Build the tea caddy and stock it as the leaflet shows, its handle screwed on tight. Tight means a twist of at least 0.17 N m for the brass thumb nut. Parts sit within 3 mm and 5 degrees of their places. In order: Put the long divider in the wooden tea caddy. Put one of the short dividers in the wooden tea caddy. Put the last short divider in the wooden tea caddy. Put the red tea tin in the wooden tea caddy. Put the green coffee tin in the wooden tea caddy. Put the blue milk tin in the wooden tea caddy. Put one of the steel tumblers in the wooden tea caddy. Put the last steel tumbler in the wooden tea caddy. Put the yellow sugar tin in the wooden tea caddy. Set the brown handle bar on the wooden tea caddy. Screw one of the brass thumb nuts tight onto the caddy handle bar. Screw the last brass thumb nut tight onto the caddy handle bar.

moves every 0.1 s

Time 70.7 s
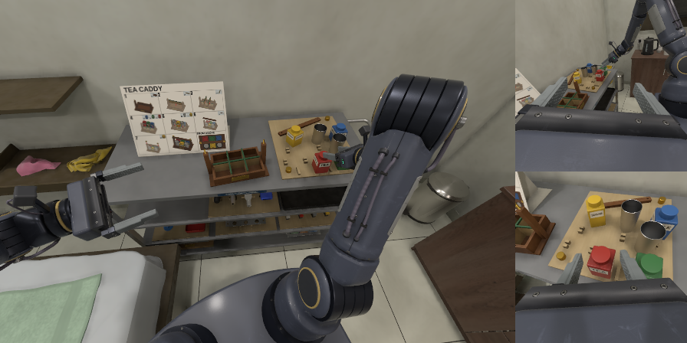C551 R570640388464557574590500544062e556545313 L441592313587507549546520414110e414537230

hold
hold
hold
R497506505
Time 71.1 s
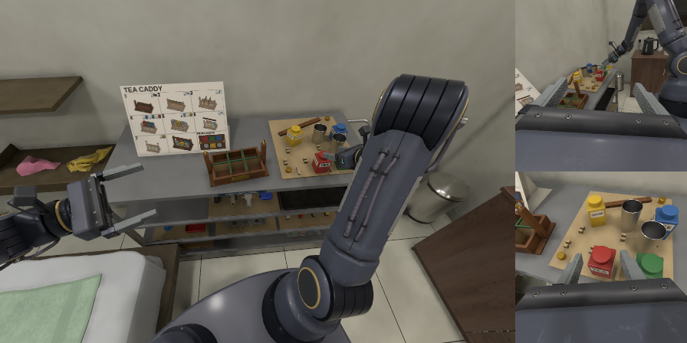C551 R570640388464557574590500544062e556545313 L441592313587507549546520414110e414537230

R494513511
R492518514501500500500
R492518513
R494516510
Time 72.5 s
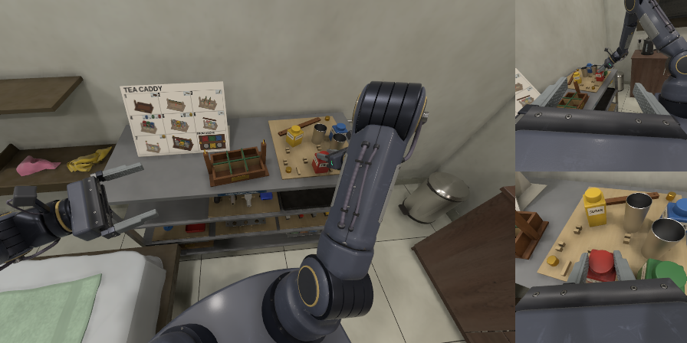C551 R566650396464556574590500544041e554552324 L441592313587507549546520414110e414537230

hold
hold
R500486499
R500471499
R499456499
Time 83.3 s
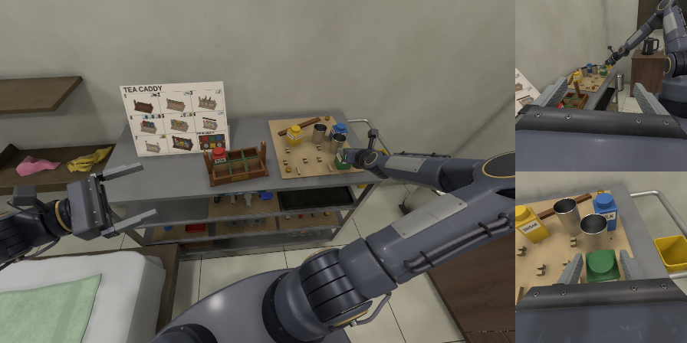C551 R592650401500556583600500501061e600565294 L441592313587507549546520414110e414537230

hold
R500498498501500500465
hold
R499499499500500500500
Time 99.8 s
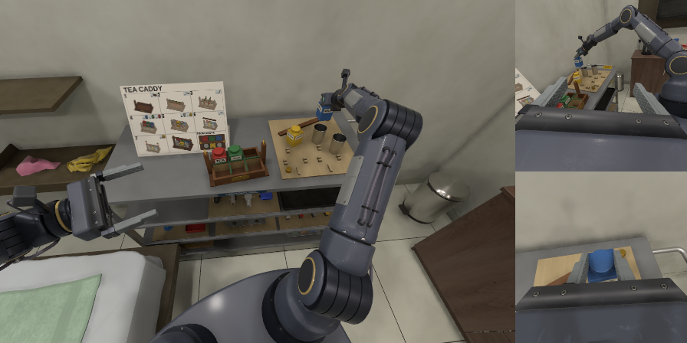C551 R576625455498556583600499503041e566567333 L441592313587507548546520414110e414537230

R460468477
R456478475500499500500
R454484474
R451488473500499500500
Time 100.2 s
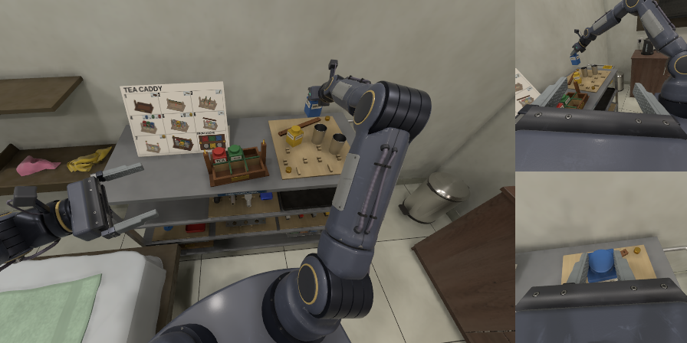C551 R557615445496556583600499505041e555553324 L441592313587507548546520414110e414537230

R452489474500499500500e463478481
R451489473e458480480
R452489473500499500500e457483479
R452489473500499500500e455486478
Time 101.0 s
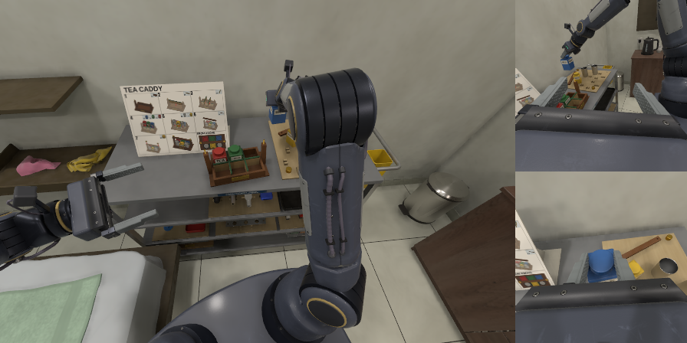C551 R517607423494557582600500508041e520540304 L442592313587507548546520414110e414537230

R452496474
R454508475500499499500e457508477
R458521477e463510484
R469535483500499500500e482508499
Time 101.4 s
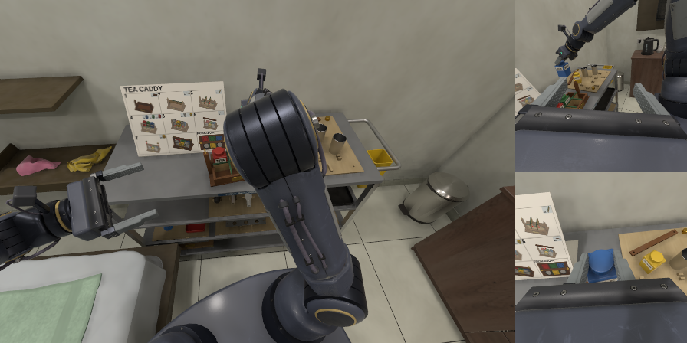C551 R497610413493557582600499509041e502542295 L442592313587507548546520414110e414537230

R481545488
R492550493
R498546497
R500533499e519507530
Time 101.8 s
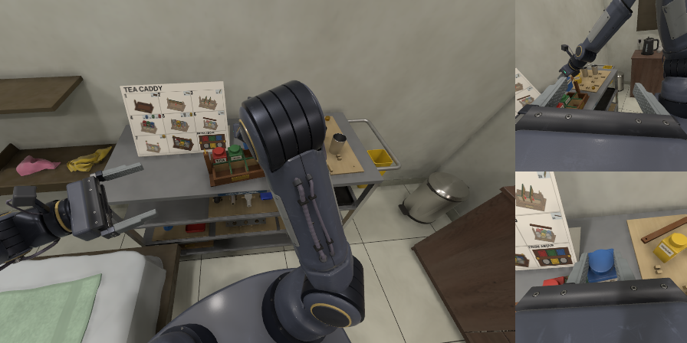C551 R492630410493557582600499509041e509544305 L441592313587507549546520414110e414537230

R500524498
R499512498
hold
hold
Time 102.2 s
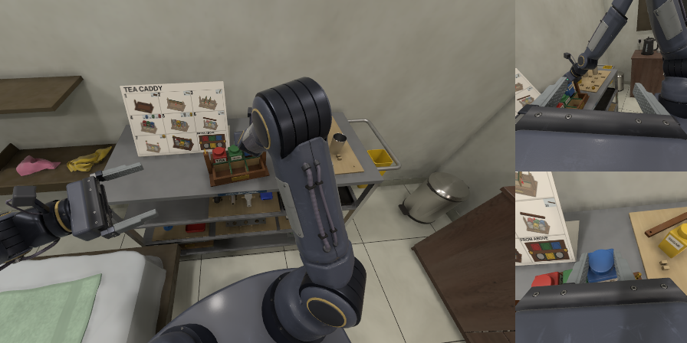C551 R491637410492557582600499510041e511546311 L442592313587507549546520414110e414537230

hold
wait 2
R503499500
hold
hold
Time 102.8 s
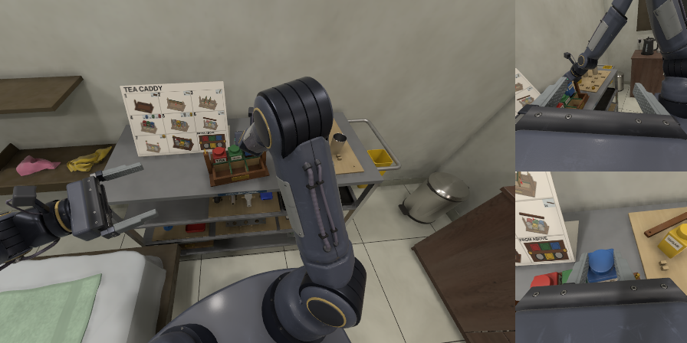C551 R492637410492557582600499510041e512546311 L442592313587507549546520414110e414537230

hold
R501500498
R501502497
R501506498
R501511499500500501500
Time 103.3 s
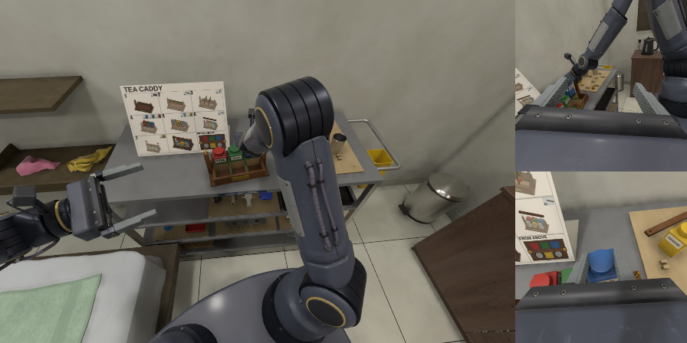C551 R492638409492557582600499510041e512546312 L442592313587507549546520414110e414537230

R501515499
R501518499e508509518
R500519499e507510518
R501517499e507510517
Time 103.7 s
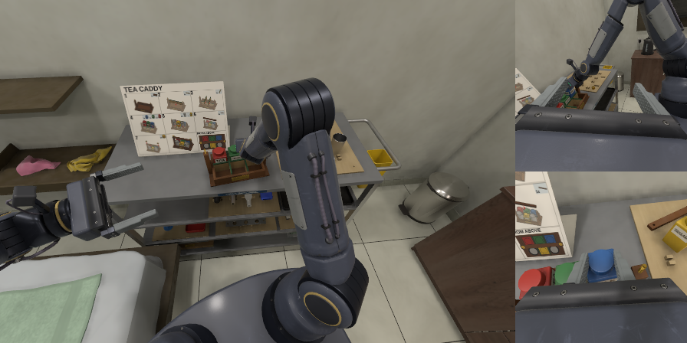C551 R492646409492557582600500510041e515549319 L442592313587507549546520414110e414537230

R501513499e506508513
R501509499e505506510
Re503504506
hold
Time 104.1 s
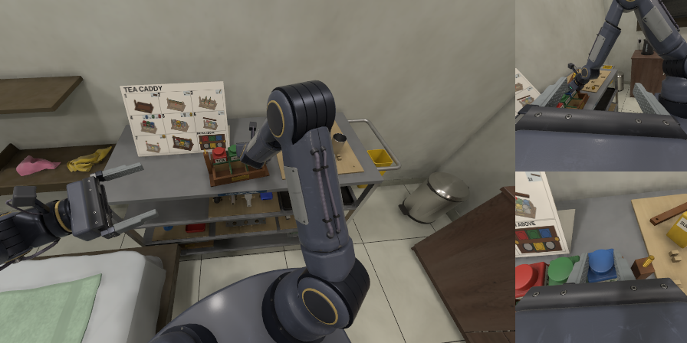C551 R492650409492557582600500510041e517552323 L442592313587507549546520414110e414537230

hold
hold
R500499499500500500515
R500499499500500500508
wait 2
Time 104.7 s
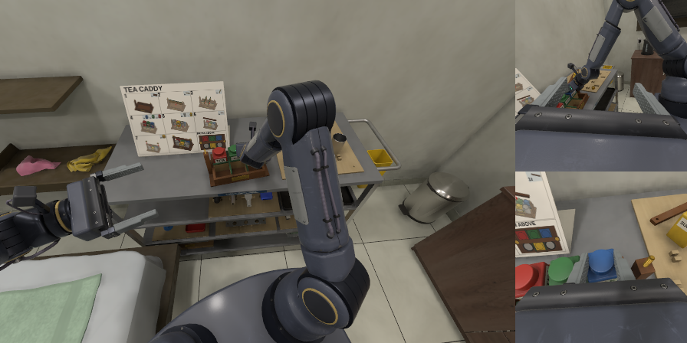C551 R492650409492557582600500510047e517552323 L442592313587507549546520414110e414537230

hold
hold
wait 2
R502485499
R504471500
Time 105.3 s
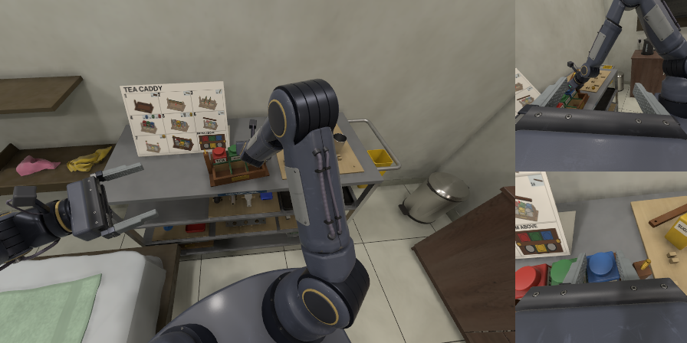C551 R492646409492557582600500510049e518551321 L442592313587507549546520414110e414537230

R513460502501502500500
R524458506501503500529
R537469510500504500500
R548483514500505500500
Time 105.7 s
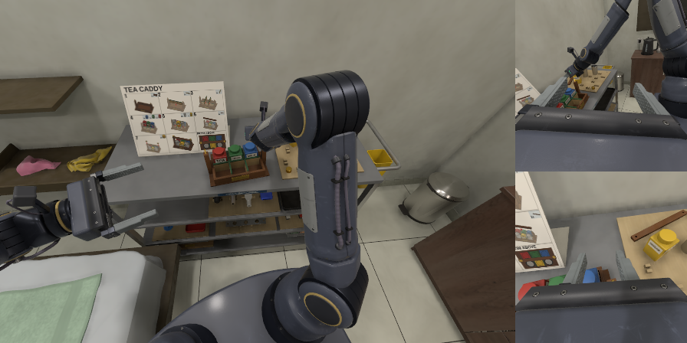C551 R504632413496556583600500505049e523543313 L442592313587507548546520414110e414537230

R553496515500506500500
R555503515500506500500
R554508514500506500500e524507514
R554508514501506500500e523508514
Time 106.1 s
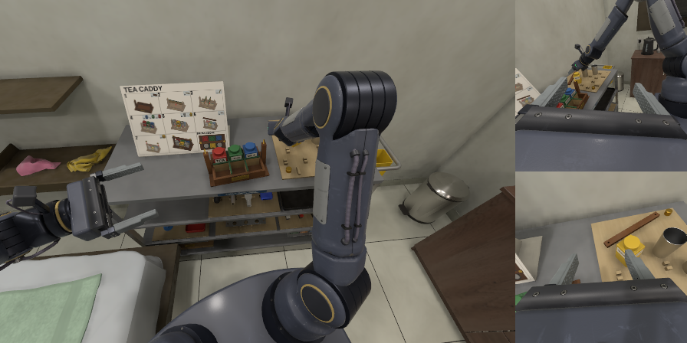C551 R527634419503556583600500496078e534544316 L441592313587507549546520414110e414537230

R554509514501506500500e525510515
R553509514500506500500e526511514
R553509514500506500500e525512513
R554509514500506500500
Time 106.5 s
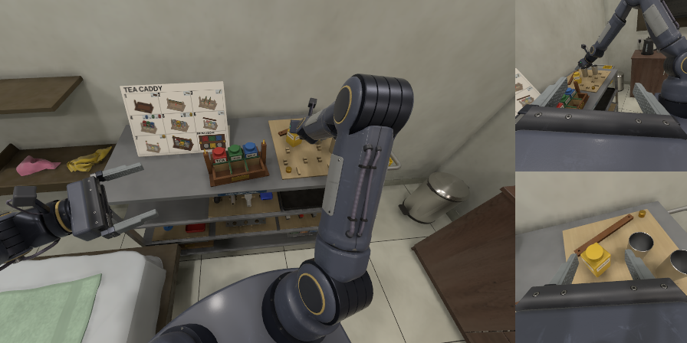C551 R550638426510556582599500488078e545549322 L441592313587507549546520414110e414537230

R552509514501506500500
R549508513501506500500
R542507510500505500500
R530504507500503500500
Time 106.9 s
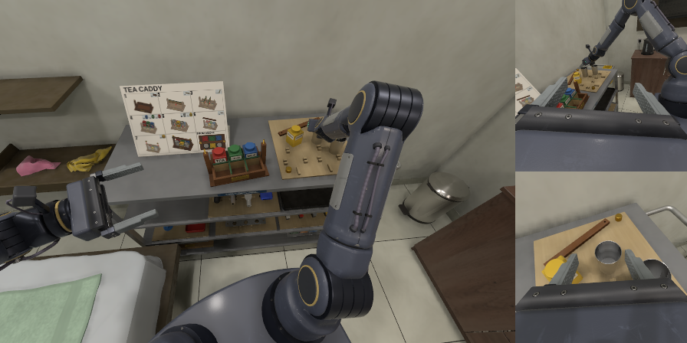C551 R569642431517556581598500480078e554554326 L441592313587507549546520414110e414537230

R516502503
hold
hold
hold
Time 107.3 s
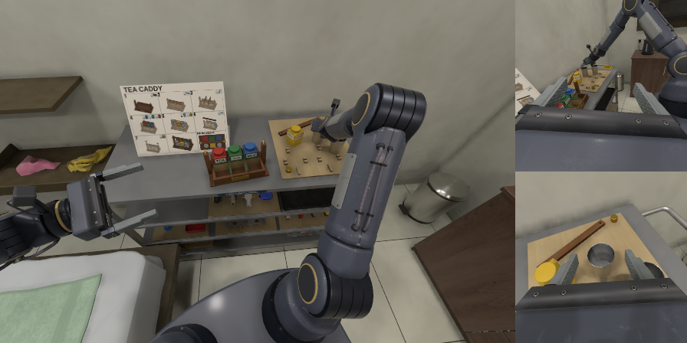C551 R571642432517556581598500479078e557556327 L441592313587507549546520414110e414537230

hold
hold
R499498499
hold
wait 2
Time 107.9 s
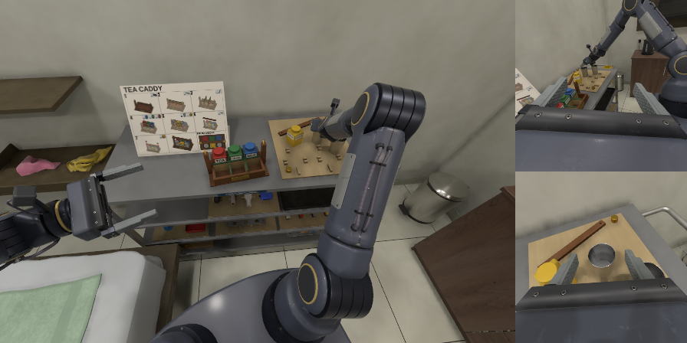C551 R571642432517556581598500479078e556556327 L441592313587507549546520414110e414537230

R501507504500501500500
R503515510
R504520515
R503518515
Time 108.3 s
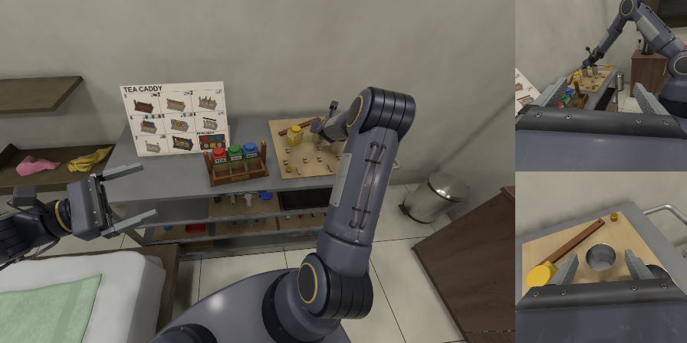C551 R572647436518556581598500479078e557560332 L441592313587507549546520414110e414537230

R502516512e506517513
R502511508e507513509
R502505504e504508504
Re501503502
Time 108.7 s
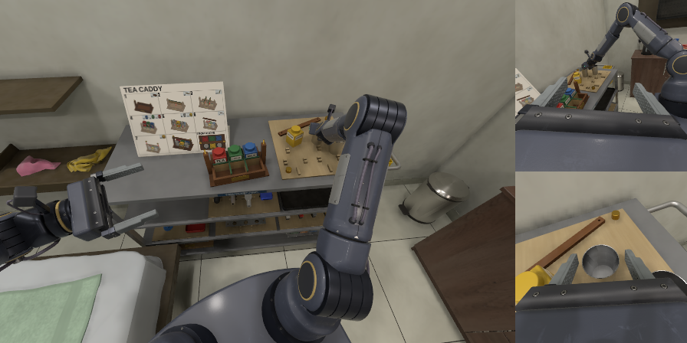C551 R573653440518556581598500479078e559566336 L441592313587507549546520414110e414537230

hold
R500498499500500500465
hold
hold
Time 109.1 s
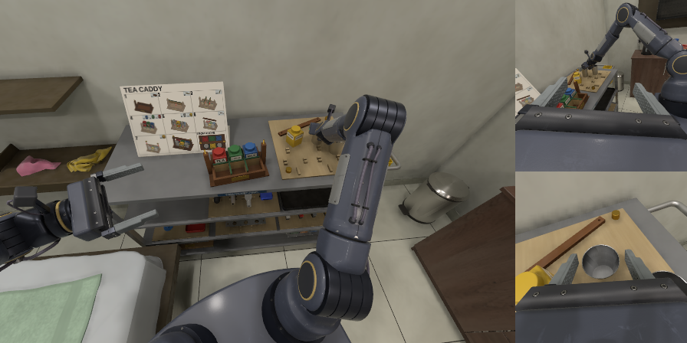C551 R573653440518556581598500479078e559566336 L441592313587507549546520414110e414537230

hold
hold
hold
hold
hold
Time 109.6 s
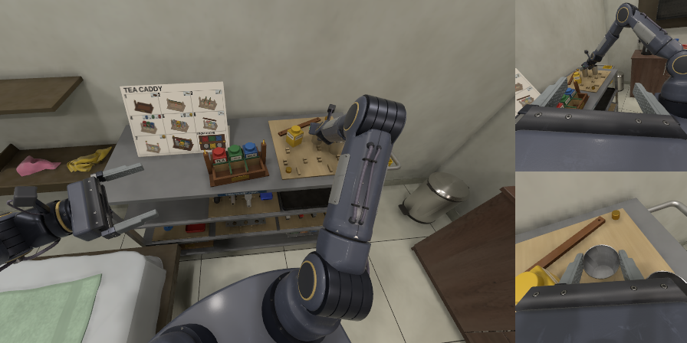C551 R573653440518556581598500479057e559566336 L441592313587507549546520414110e414537230

R500485499
R499471498
R496458497
R492452495500499500500
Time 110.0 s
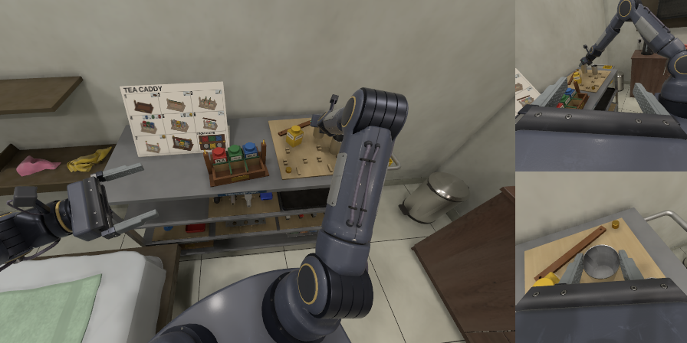C551 R572640440517556581598500479057e554560332 L441592313587507549546520414110e414537230

R483450491500497500500
R474454487500496500500
R464461482500494500500
R457471479500493500500
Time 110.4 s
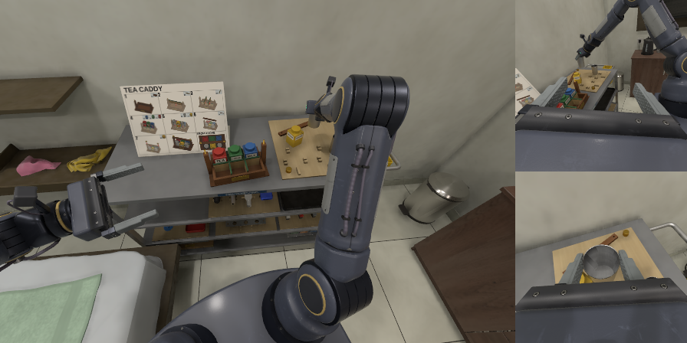C551 R560623434511556582599500486057e544548322 L442592313587507548546520414110e414537230

R453481477500492500500
R450488476500491500500
R450492475500492500500
R450493475500492500500
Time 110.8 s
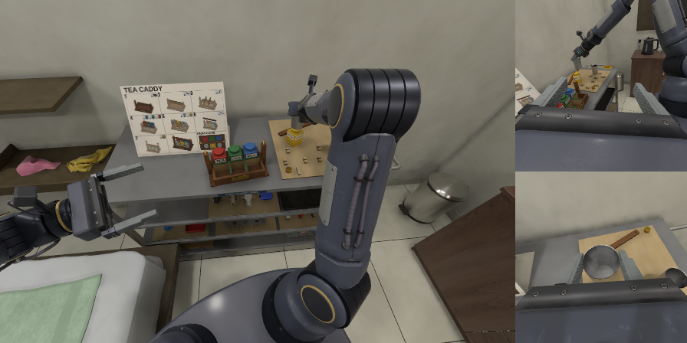C551 R538618424501556583600500498057e538541311 L441592313587507548546520414110e414537230

R449493475500491500500
R449493475500491500500
R449493475500491500500
R449493475500491500500
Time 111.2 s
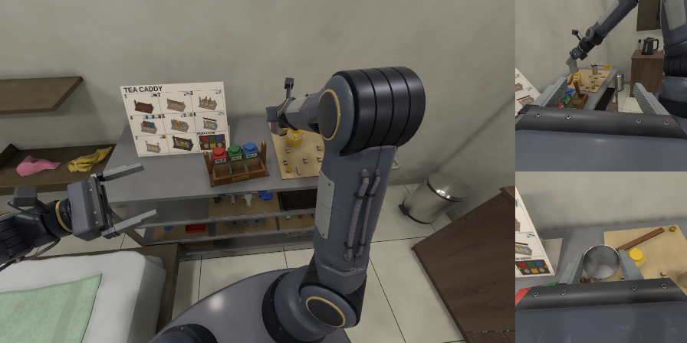C551 R516615413490556582599500512057e532537303 L442592313587507548546520414110e414537230

R450493475500491500500
R450493475500492500500
R449493474500492500500
R450493474500491500500
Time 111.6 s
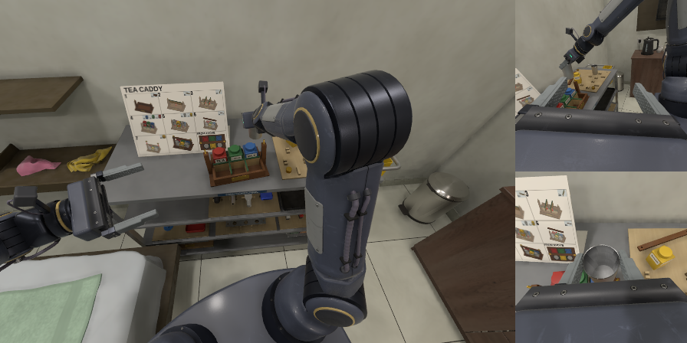C551 R494612403480556581597500524057e523535294 L442592313587507548546520414110e414537230

R449494474500491500500
R450496475500491500500
R450504475500491500500
R453514476500492500500
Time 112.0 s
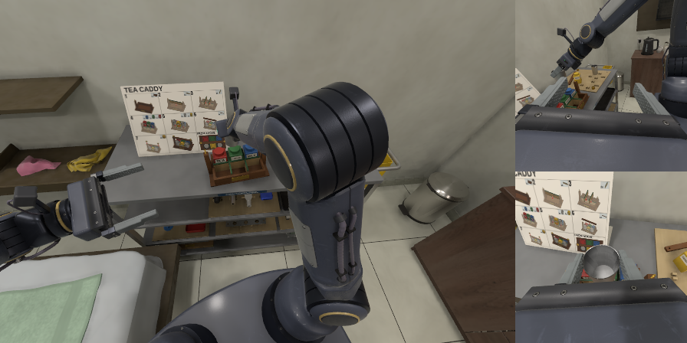C551 R473613393470556577593500536057e515536287 L442592313587507549546520414110e414537231

R462529480500493500500e496506516
R474540486500495501500
R485546491500497501500
R494543495
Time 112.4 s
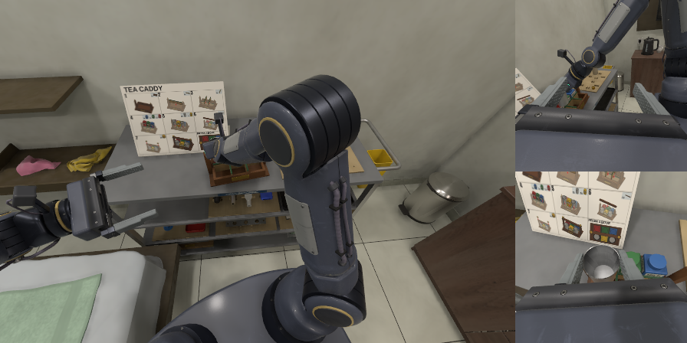C551 R462630387466556575591500542057e514539298 L441592313587507549546520414110e414537230

R499535497500499500500e503513535
R501523499
R502512499
hold
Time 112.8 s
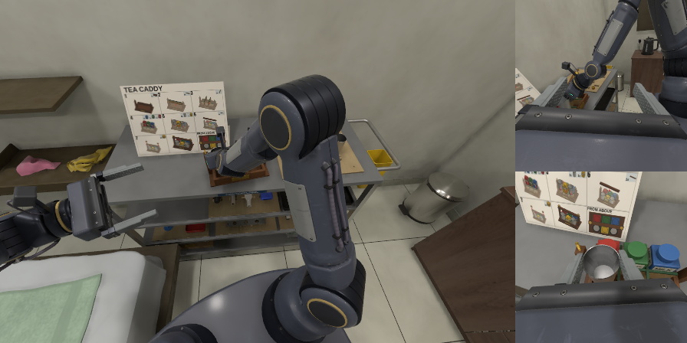C551 R462639387465556575591500542057e514543308 L442592313587507549546520414110e414537230

hold
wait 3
R501500500
R502500500
hold
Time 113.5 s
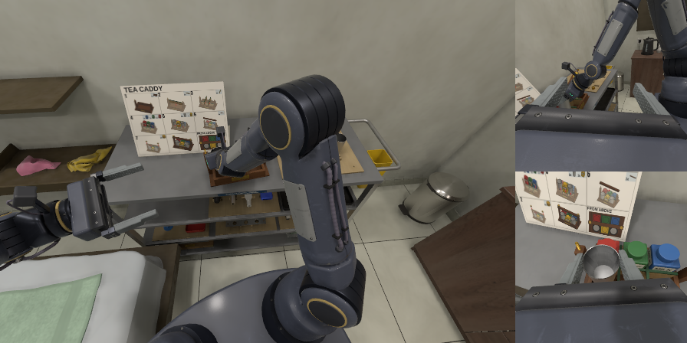C551 R462639387465556575591500542057e514543309 L442592313587507549546520414110e414537230

hold
hold
R502501498
R502503497500499501500e507502507
R502507497e508504511
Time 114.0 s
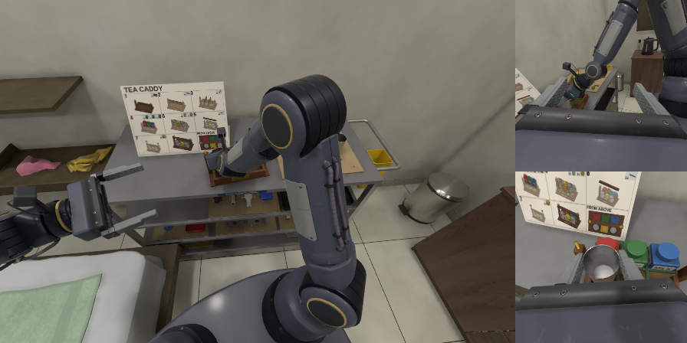C551 R463640387465556575591500542057e515544310 L442592313587507549546520414110e414537230

R501511498e504507513
R500515499e499509515
R501518499e499511518
R501518499e501512519
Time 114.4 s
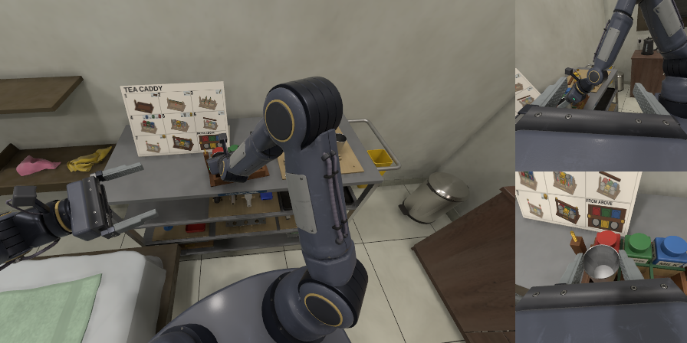C551 R463646387464556575590500543057e516547316 L442592313587507549546520414110e414537230

R501517499e499512516
R501513499e497509511
R501508499e497506507
R501504499e499504504
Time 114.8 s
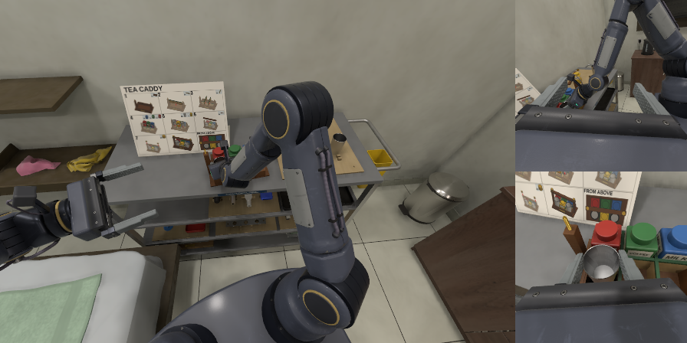C551 R463652386464556575590500543057e515551321 L442592313587507549546520414110e414537230

hold
hold
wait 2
R500499499500500500516
hold
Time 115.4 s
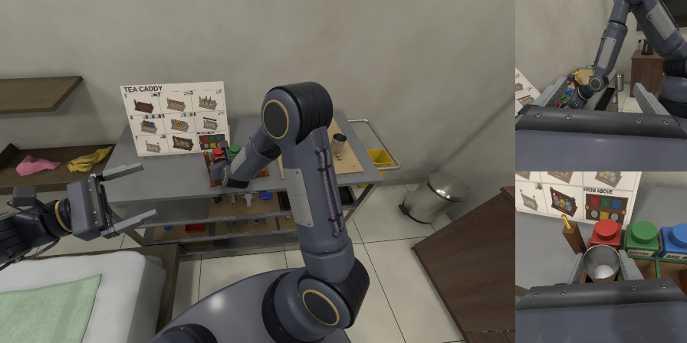C551 R463653386464556575590500543057e516551321 L442592313587507549546520414110e414537230

hold
hold
hold
hold
R505490492
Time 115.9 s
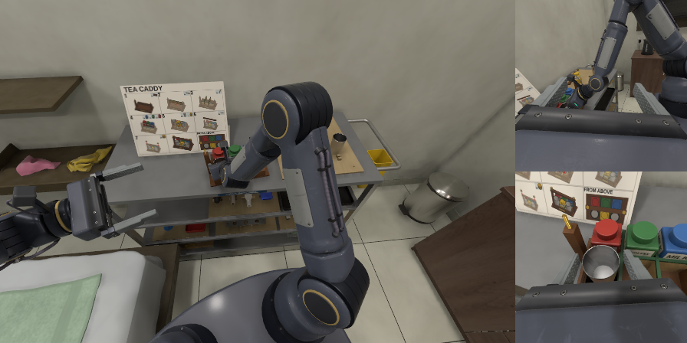C551 R463653386464556575590500543073e515551321 L442592313587507549546520414110e414537230

R511479485
R522472483500502500500
R534472487500505500505
R545479496500507500500
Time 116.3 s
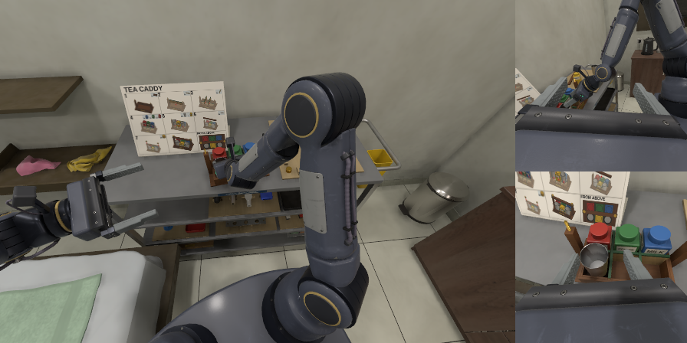C551 R471642381467556576592500540073e525543313 L442592313587507548546520414110e414537230

R550488505500508500500
R552495512500509500500e523494493
R551498514500510500500
R553499516500510500500
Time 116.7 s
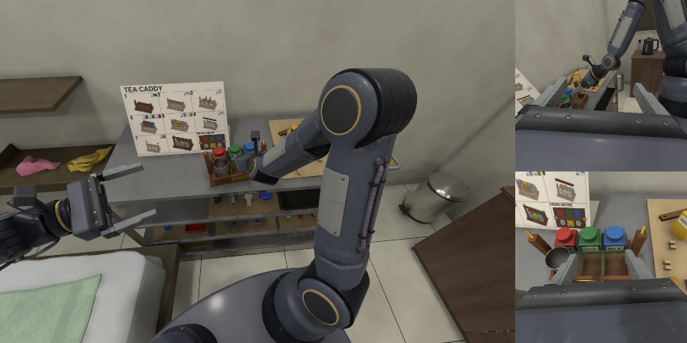C551 R490639384475556579595500530078e536540309 L441592313587507548546520414110e414537230

R553501516500510500500
R553502517500510500500
R551501517500510500500
R551500516500510499500
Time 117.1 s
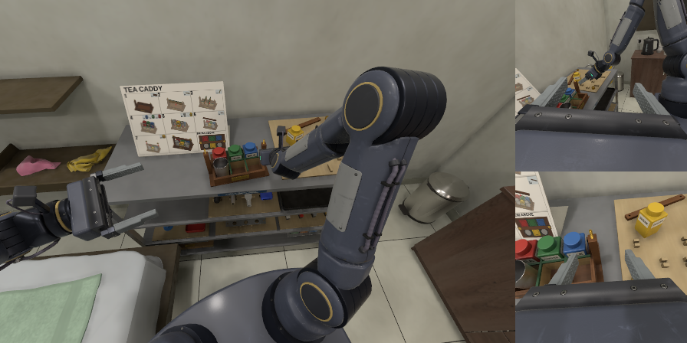C551 R512640391487556582599501516078e544541309 L441592313587507549546520414110e414537230

R552500516500510499500
R551501516500510500500
R552501516501510500500
R551501516500509500500e517506505
